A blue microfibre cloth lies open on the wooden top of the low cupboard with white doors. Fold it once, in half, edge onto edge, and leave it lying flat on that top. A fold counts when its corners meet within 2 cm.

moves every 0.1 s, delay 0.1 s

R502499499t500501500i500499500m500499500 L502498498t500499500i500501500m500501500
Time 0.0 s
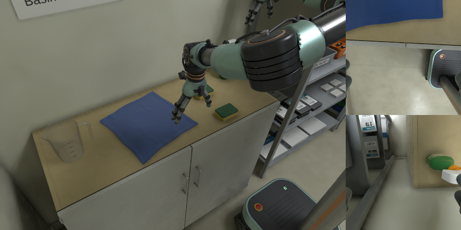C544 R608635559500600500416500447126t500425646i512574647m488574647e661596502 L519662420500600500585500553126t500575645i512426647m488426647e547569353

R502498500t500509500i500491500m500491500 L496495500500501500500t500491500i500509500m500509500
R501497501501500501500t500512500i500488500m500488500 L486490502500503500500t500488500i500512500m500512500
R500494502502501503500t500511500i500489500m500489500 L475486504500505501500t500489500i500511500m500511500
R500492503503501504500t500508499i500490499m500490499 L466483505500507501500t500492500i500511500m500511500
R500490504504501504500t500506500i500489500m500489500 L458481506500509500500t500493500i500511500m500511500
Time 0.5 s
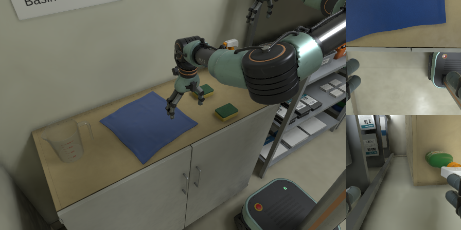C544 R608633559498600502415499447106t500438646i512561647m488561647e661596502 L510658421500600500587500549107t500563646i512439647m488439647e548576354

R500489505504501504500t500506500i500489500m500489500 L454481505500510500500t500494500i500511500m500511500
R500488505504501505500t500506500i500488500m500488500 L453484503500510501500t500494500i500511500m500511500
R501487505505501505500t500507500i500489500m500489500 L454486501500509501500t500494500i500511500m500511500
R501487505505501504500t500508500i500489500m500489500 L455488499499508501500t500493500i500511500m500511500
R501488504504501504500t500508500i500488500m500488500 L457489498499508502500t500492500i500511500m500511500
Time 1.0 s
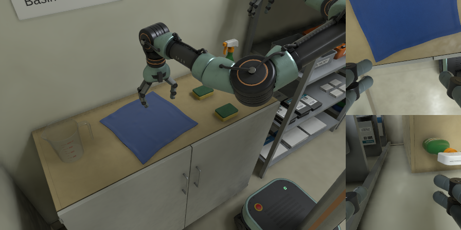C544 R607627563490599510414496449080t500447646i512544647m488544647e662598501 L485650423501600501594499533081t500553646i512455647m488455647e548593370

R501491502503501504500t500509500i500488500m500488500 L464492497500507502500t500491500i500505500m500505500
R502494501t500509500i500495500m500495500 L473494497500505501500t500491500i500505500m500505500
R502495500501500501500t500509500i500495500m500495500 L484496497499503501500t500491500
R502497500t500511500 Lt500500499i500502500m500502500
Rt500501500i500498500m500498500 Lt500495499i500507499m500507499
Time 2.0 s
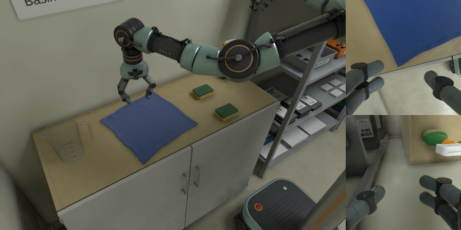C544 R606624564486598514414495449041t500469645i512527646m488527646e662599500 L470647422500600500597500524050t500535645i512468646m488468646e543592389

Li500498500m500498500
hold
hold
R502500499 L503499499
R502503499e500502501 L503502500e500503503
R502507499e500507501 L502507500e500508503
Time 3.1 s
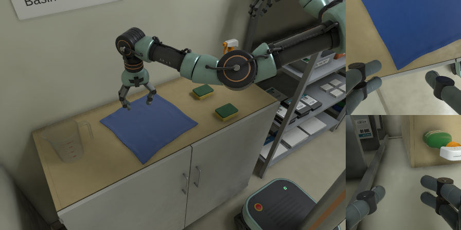C544 R606632564486598514414495449043t500469645i512529646m488529646e662607500 L470656422500600500597500524054t500536645i512465646m488465646e543600389

R502523499e500522501 L502521500e500522503
R502521499e500521501 L502520499e500522503
R502522499e500521501 L502521499e500522503
R502520499e500520501 L502520499e500521503
R502519499e500519501 L502519500e500521503
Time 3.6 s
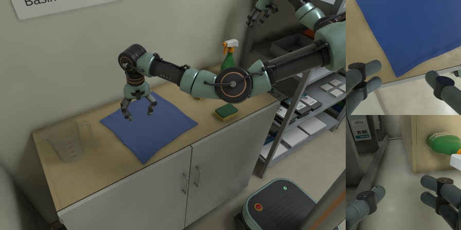C544 R607645564485598514414495449043t500469645i512529646m488529646e662620500 L470669422500600500597500524054t500536645i512465646m488465646e543612389

R502520500e500519501 L502519499e500521503
R502521500e500520501 L502520499e500521503
R502521500e500520501 L502520499e500521503
R501520499e500520501 L502519500e500521503
R501519499e499519501 L502518500e500521503
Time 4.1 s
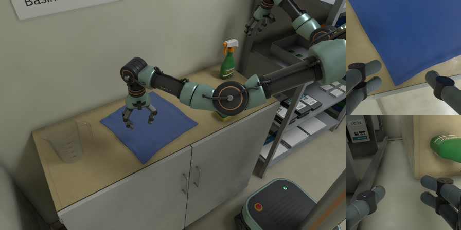C544 R607657564485598514414495449043t500469645i512529646m488529646e662631500 L470681422500600500597500524054t500536645i512465646m488465646e543623389

R502519499e500520501 L502519499e500521502
R502520500e500520501 L502519499e500521503
R502521500e500520501 L502520499e500521503
R501519499e500519501 L502519500e500520503
R501516499e499518502 L502516500e499520502
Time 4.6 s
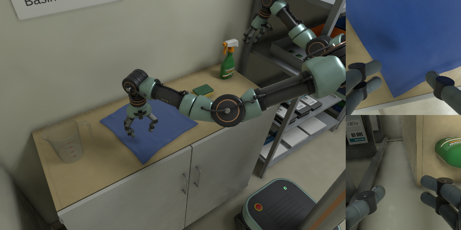C544 R607668564486598514414495449043t500469645i512529646m488529646e662643500 L470692422500600500597500524054t500536645i512465646m488465646e543635389

R502512499e499516502 L502511500e499518501
R502506500e499509502 L502505499e499510502
hold
hold
hold
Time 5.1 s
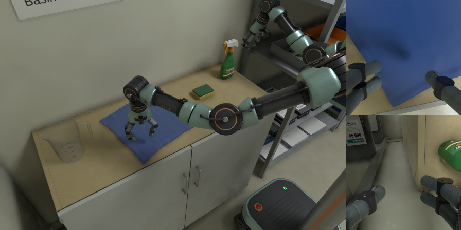C544 R607674564485598514414495449043t500469645i512529646m488529646e662649500 L470697422500600500597500524054t500536645i512465646m488465646e543642389

hold
hold
L503504492
L506509484
L507514480
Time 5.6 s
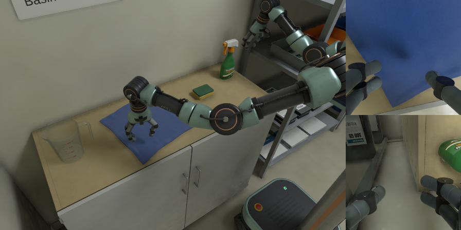C544 R607674564486598514414495449043t500469645i512529646m488529646e662649500 L470698421500600500597500524054t500536645i512465646m488465646e543642388

L506516481
L505517487
L503515493
L502513498
L502510498
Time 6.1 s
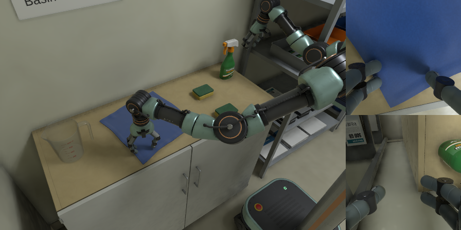C544 R607674564486598514414495449043t500469645i512529646m488529646e662649500 L472708413500600500597500524054t500536645i512465646m488465646e545644381

hold
L503505499
Lt500500501i500500501
Lm500500501
Lt500496501i500504501m500503501
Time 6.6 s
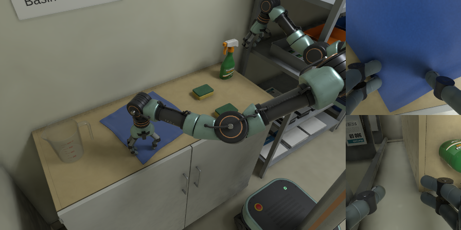C544 R607674564485598514414495449043t500469645i512529646m488529646e662649500 L472708413499600500597501524054t500536645i512465646m488465646e545644381

L503504499t500495500i500505500m500504500
L505503499t500495500m500505500
R500499499 L506503499t500495500i500505500m500505500
L506503500t500495500i500505500m500505500
L505503500t500495500i500505500m500505500
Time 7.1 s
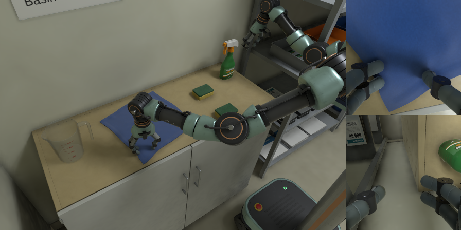C544 R607674564485598514414495449043t500469645i512529646m488529646e662649500 L473708413500600500597500524045t500531646i512469646m488470646e546645380

L506503500t500495500i500505500m500505500
L506503500t500495500i500505500m500505500
L505503499t500495500i500505500m500505500
L505503499t500495500i500505500m500504500
L506503500t500495500i500505500m500504500
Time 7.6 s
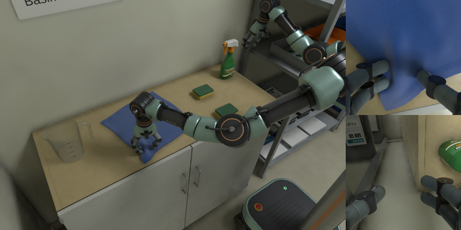C544 R607674564485598514414495449043t500469645i512529646m488529646e662649500 L475708414500600500597500524034t500525645i512474646m488475646e546645378

L506503500t500495500i500504500m500504500
L505503500t500495500i500504500m500504500
L505503500t500496500i500504500m500504500
L505503500t500496500i500504500m500504500
L505503500t500496500i500504500m500504500
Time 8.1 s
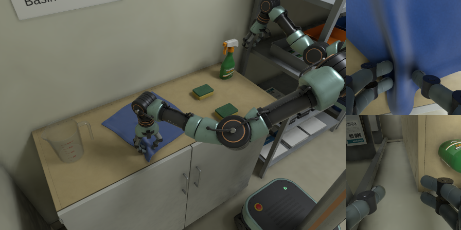C544 R607674564485598514414495449043t500469645i512529646m488529646e662649500 L477708414500600500597500524022t500519645i512479646m488480646e547645376

L506502500t500496500i500504500
L506502500t500496501i500504501m500504501
L505502499t500497501i500504501
L505502499t500496500i500504500m500504500
L505503500t500495500i500505500m500505500
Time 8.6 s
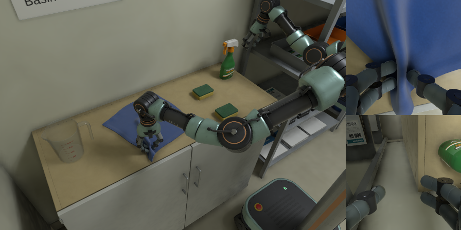C544 R607674564485598514414495449043t500469645i512529646m488529646e662649500 L478708415500600500597500524011t500513645i512484647m488485647e547645374

Li500505500m500505500
L503501499t500496500i500505500m500505500
L504492500t500495500i500505500m500505500
L505480502500497500500t500495500i500506500m500506500
L509471505500489500500t500498499i500507499m500506499
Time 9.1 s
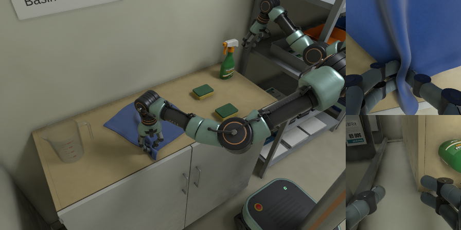C544 R606674564486598514414495449043t500469645i512529646m488529646e662649500 L479705415500600500597500526003t500509647i512489648m488489648e547643372

L514468509500481500500t500499499i500508499m500508499
L519471512500476500500i500509499m500508499
L521474515500475500500i500508499m500508499
L523480517500475500500t500492497i500506497m500506497
L526485519500474500500t500482492i500513493m500513493
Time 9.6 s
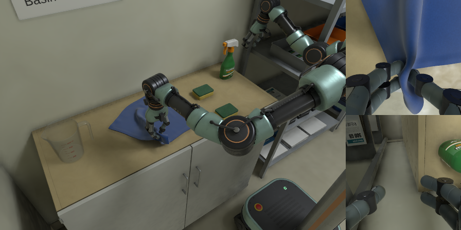C544 R607674564486598514414495449043t500469645i512529646m488529646e662649500 L488691422499600499579501562002t500513647i512493649m488493648e546637367

L528492521501474499500t500474487i500519490m500519490
L528499521501475499500t500472485i500521489m500521489
L528506520500475500500
L525513518500475500500
L520520515501476499500
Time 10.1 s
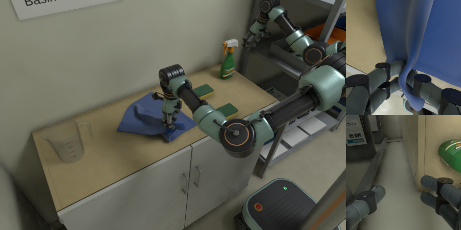C544 R607674564486598514414495449043t500469645i512529646m488529646e662649500 L501692433499600500547501588000t500510647i512494648m488494647e548642369

L516524511501478499500
L511525507500486500500
L507522503
L504513501
hold
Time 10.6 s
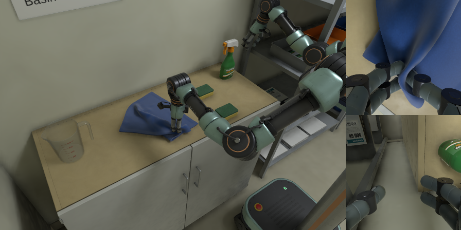C544 R607674564486598514414495449043t500469645i512529646m488529646e662649500 L506704437500600500523500597000t500510646i512494648m488494647e553652373

hold
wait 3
L502498499
L502497499
hold
hold
